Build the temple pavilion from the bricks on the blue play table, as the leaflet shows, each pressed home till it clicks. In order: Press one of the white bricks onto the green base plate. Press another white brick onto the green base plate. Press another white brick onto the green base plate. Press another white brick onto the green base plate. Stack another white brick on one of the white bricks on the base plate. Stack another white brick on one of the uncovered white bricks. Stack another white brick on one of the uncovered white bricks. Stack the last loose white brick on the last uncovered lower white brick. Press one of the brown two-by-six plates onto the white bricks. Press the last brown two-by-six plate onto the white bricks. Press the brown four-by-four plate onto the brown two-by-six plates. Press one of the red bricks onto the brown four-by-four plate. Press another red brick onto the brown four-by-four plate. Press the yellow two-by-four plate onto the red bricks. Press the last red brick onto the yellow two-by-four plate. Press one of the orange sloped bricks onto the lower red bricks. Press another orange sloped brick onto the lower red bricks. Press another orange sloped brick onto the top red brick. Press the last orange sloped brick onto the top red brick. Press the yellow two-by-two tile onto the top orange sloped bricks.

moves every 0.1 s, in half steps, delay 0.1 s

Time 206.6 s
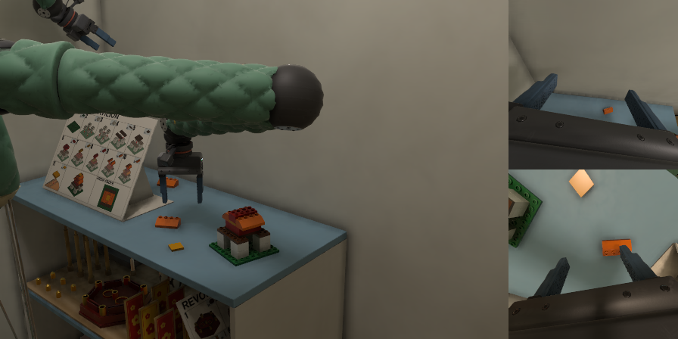C519 R452641595500600500400500503082e514550493 L378553721565564542565482426110e359427611

R447534532501522501500
R466526520501514499500
R479522510
R490510504
hold
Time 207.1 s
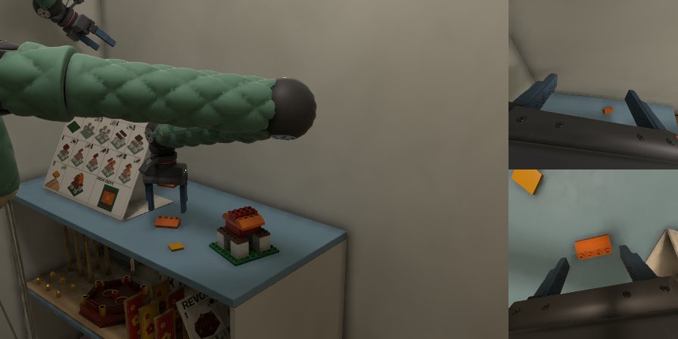C519 R440651603501600500402501521082e512558508 L378553721565564542565482426110e359427611

hold
hold
R500508500
R500522500
R499534499
R497538500
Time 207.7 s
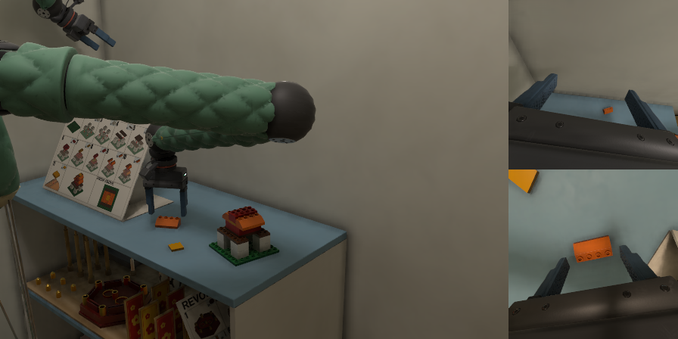C519 R440653603500600500402500521082e512560508 L378553721565564542565482426110e359427611

R499530501
R497520500e499508507
R499508499500500500500
hold
hold
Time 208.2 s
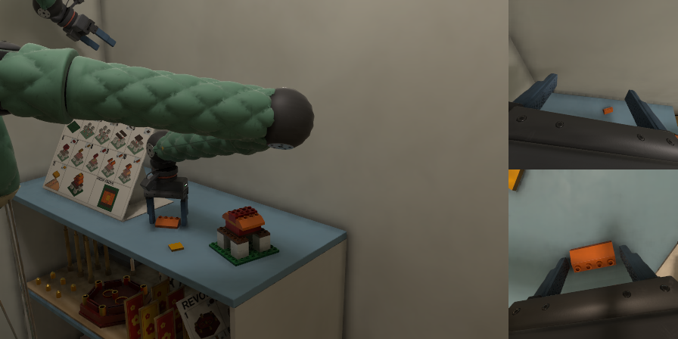C519 R440660603500600500402500521082e512563509 L378553721565564542565482426110e359427611

R497496500500500500460
R497496500500500500460
R497498500500500500460
hold
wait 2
R499496499500500500460
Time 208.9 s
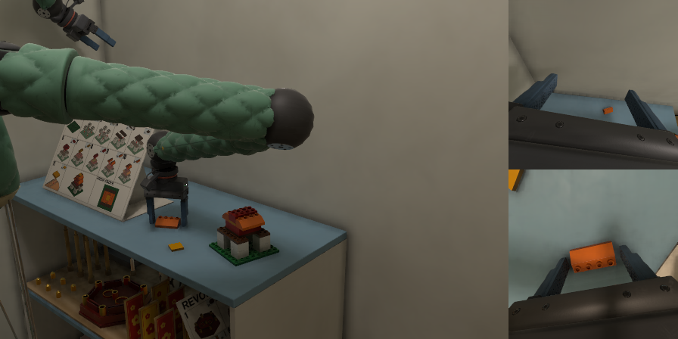C519 R440660603500600500402500521076e512563509 L378553721565564542565482426110e359427611

R499496499500500500490
R499496501500500500490
R497498500500500500490
R497498500
hold
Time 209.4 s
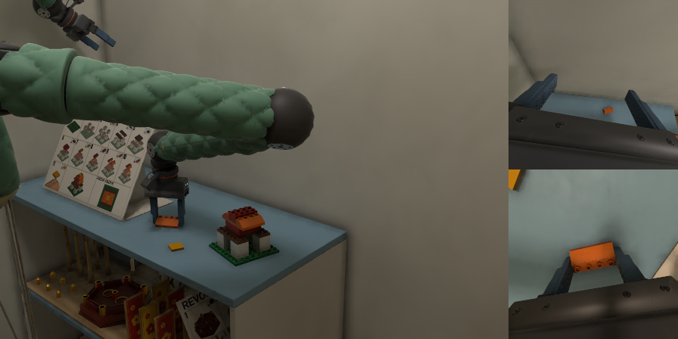C519 R440660603500600500402500521063e512563509 L378553721565564542565482426110e359427611

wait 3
R499484499
R500466497500496500500
R511444491500488500500
R525430480500480500500
R545422465500474500500e509440439
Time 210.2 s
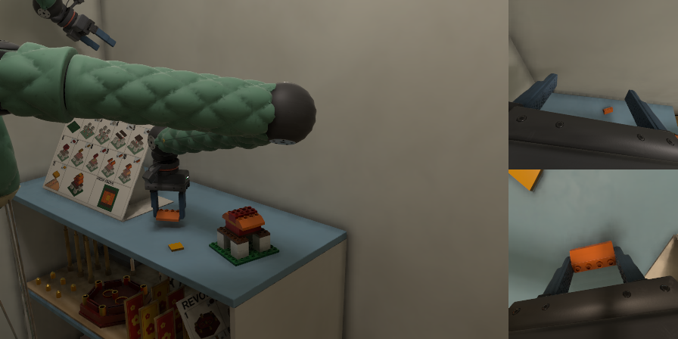C519 R442653602500600500401500515063e512560507 L378553721565564542565482426110e359427611

R559430454500470500500
R570442445499466499500
R577454441499466499500
R581458440500466500500
R580460438500468500500e486470397
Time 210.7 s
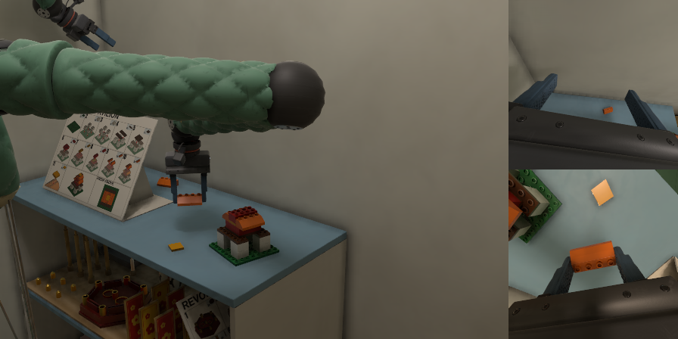C519 R457639590500600500400500490063e513547484 L378553721565564542565482426110e359427611

R581462437499466499500e482472404
R578462440499466499500e480476408
R581464440499468499500
R581468440500468500500
R576476442500470500500
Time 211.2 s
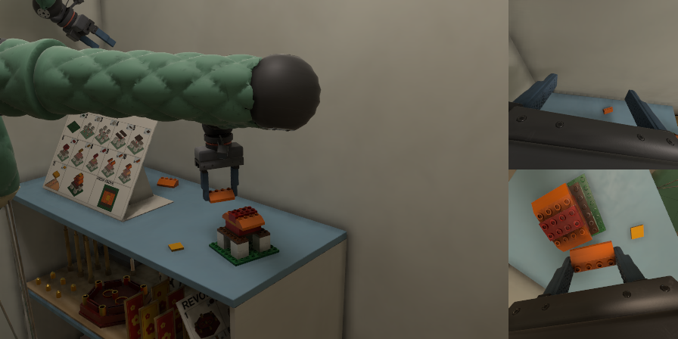C519 R480629573500600500409500459063e508540457 L378553721565564542565482426110e359427612

R566490450499474499500
R546510464499484499500
R528522477499492499500
R513526490500496500500
R501518499
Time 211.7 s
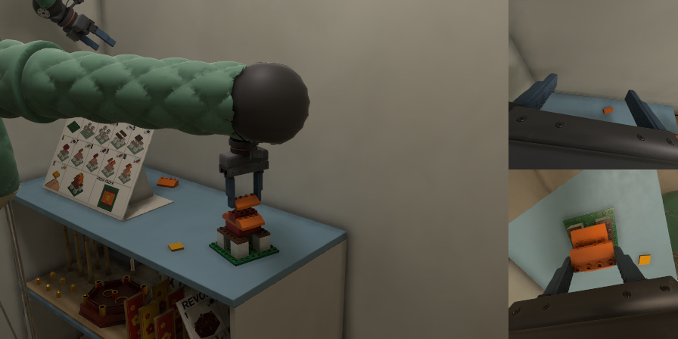C519 R494630563500600500417500445063e502541442 L378553721565564542565482426110e359427612

R497508500
hold
hold
hold
R497498500
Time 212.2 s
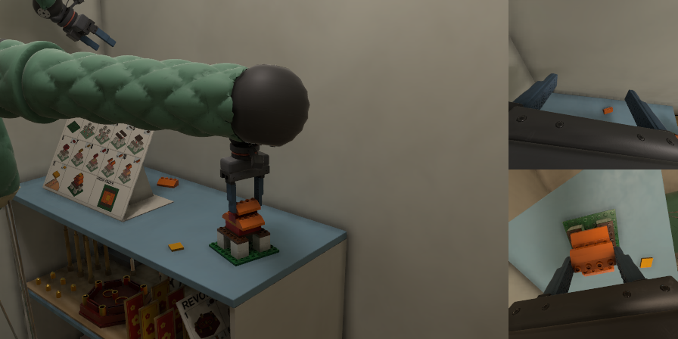C519 R494632563500600500417500444063e502542442 L378553721565564542565482426110e359427612

R497502500
R497504500e506496514
R497506500
R499508501
R497512500
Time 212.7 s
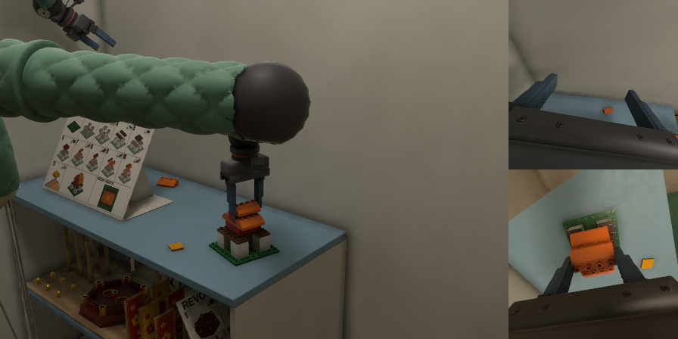C519 R494634563500600500417500444063e503541443 L378553721565564542565482426110e359427612

R497514500
R497516500
hold
hold
R497506500
R497502500
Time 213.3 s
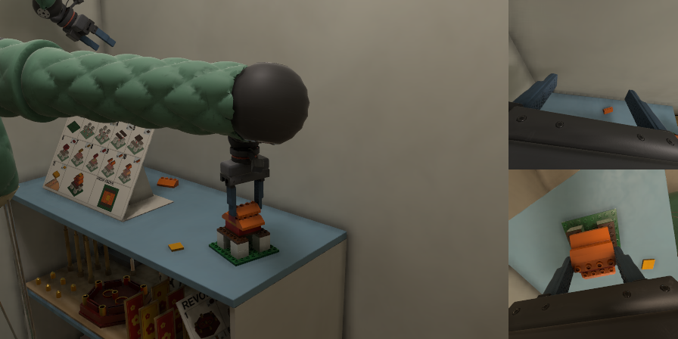C519 R494635563500600500417500444063e503542443 L378553721565564542565482426110e359427612

R497500500
hold
hold
R496500499500500500514
R496500499500500500511
hold
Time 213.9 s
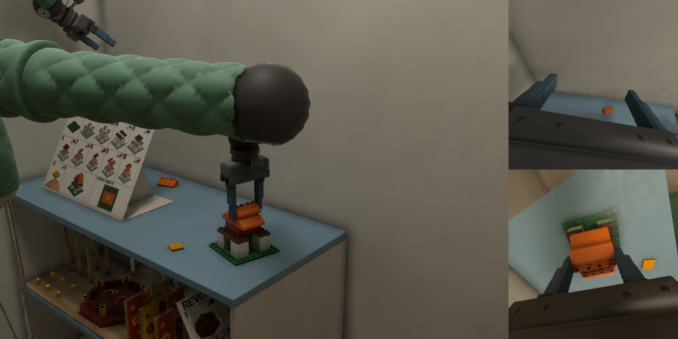C519 R494635563500600500417500444063e503542443 L378553721565564542565482426110e359427612

hold
R499488499
R497474500
R496462504
R493458513
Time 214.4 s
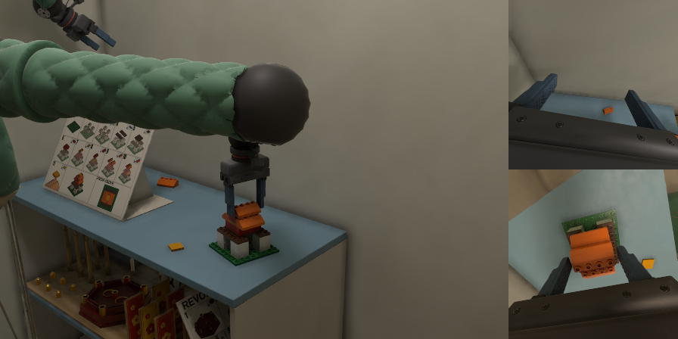C519 R494634563500600500417500444074e502542443 L378553721565564542565482426110e359427612

R485462533500494500508
R475474560500482500500
R464484585500470500500e538488601 Le509506503
R459492600499458499500e540486617
R456494605499450499500e536490630
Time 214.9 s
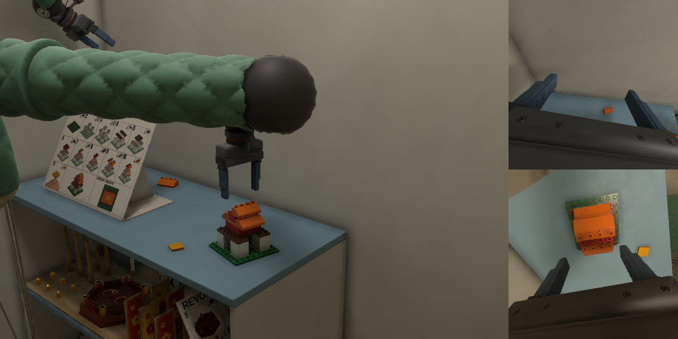C519 R491626572500600500422500438082e507539453 L378553721565564542565482426110e359427612

R456496602500448500500e527498627
R456496605501448501500e522498630
R456496605501448501500e516498630
R456496605501448499500e510500630
R455498607501448499500e505504627
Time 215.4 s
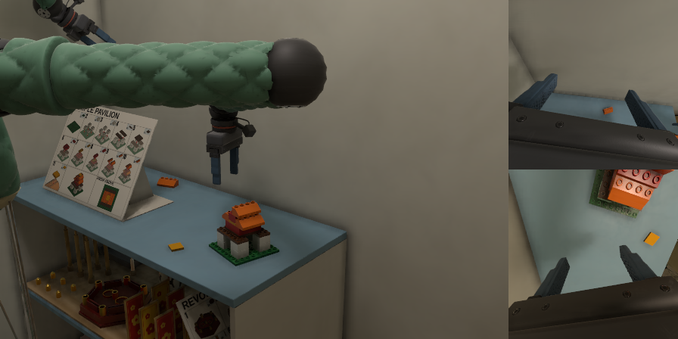C519 R480626601500600499459499409082e513537485 L378553721565564542565482426110e359427611

R456498605500448500500e499504624
R458496607500448500500e493506625
R458494607503448500500e489502618
R456500602501448501500
R455500601500448500500
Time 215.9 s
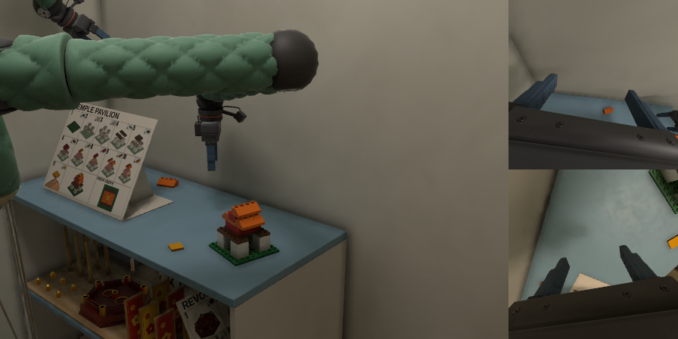C519 R469626629500600500505500400082e513536516 L378553721565564542565482426110e359427611

R452500604501448499500
R450508600501450499500
R445516597500448500500e465520611
R438524590500448500500e460520609
R432532584503448500500
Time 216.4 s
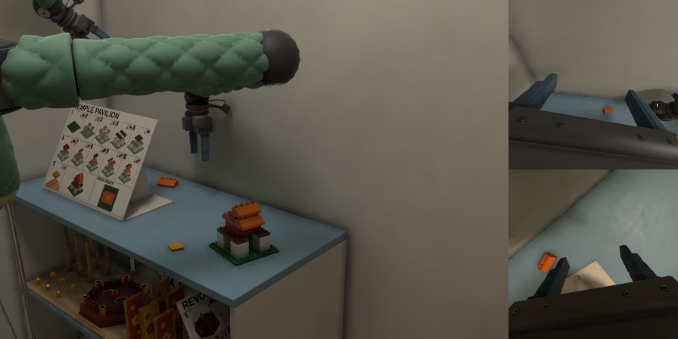C519 R457628654500600499549499413082e506539543 L378553721565564542565482426110e359427611

R429542576503450500500
R427548569501450499500
R427552560500450500500
R430554555500454500500
R443546545501466499500
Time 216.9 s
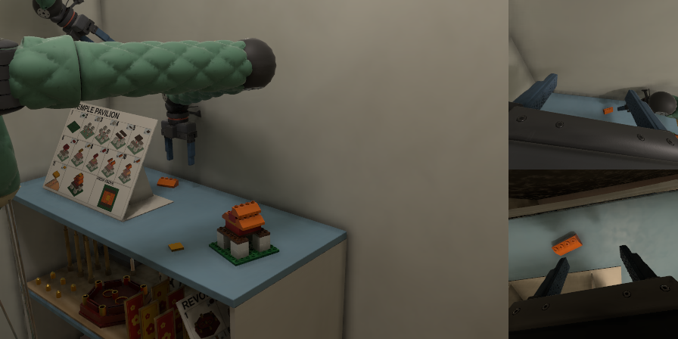C519 R439640674500600499583500444082e494546567 L378553721565564542565482426110e359427611

R452540535503476500500
R468532524503486500500
R482524513
R490512504
hold
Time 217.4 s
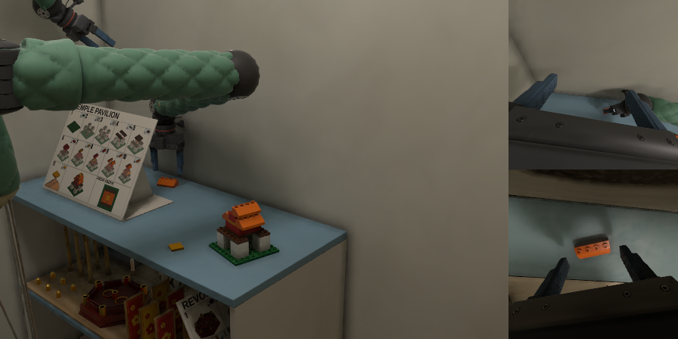C519 R429650682500600500592500461082e487553578 L378553721565564542565482426110e359427611

R500498497
hold
hold
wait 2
R501498496
hold
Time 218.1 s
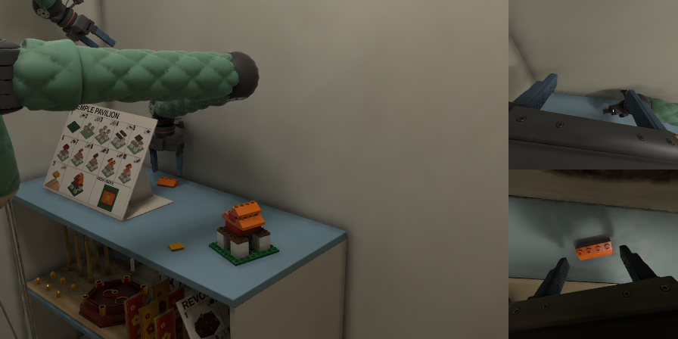C519 R428651683500600500592500461082e486554578 L378553721565564542565482426110e359427611

hold
hold
R499508496
R499520496
R499532496e487526513
R499536499e489528509
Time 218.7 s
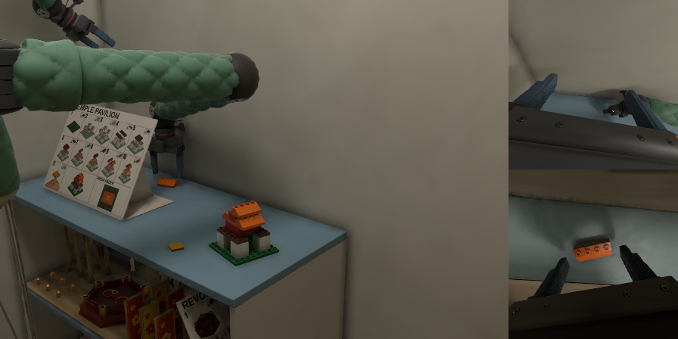C519 R429653682500600500592500461082e486555578 L378553721565564542565482426110e359427611

R499532499500500500500e489528509
R500520497e492522506
R500506497e493512507
hold
R499496499
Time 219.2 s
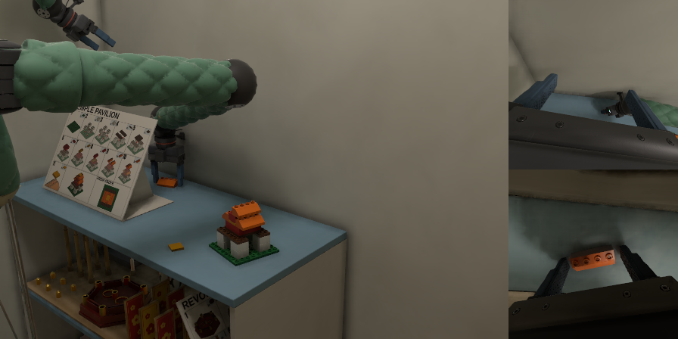C519 R429660682500600500592500460082e485558579 L378553721565564542565482426110e359427611

R499496499500500500460
R499496499500500500460
R499498499500500500460
R501496499500500500460
R500498497500500500490
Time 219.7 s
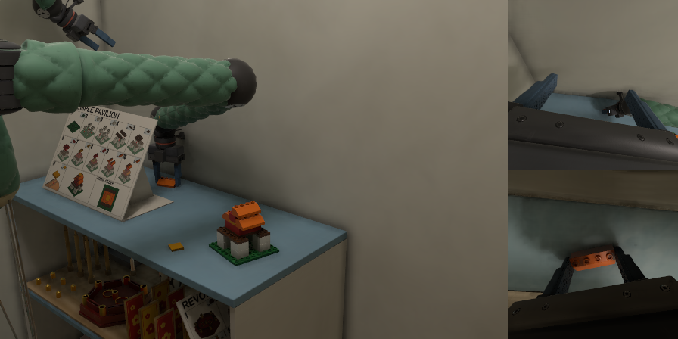C519 R429660682500600500592500460063e485558579 L378553721565564542565482426110e359427611

R500498497500500500490
R499498499500500500490
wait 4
R504482493
R511466489500504500500
R529444476500516500500
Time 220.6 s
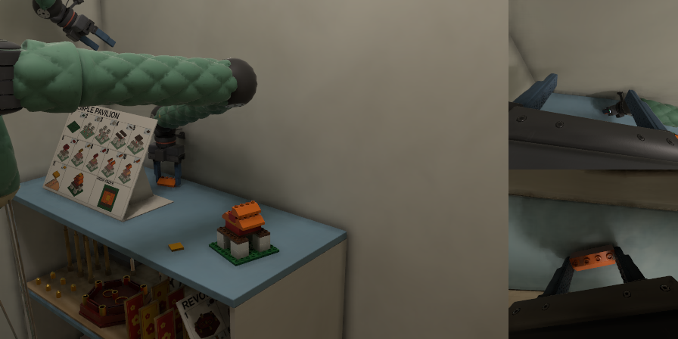C519 R429658682500600500592500460063e485558579 L378553721565564542565482426110e359427611

R545430463500530500500
R560420450500542500500
R566418444500550500500
R567422440500554500500
R567424437500554500500
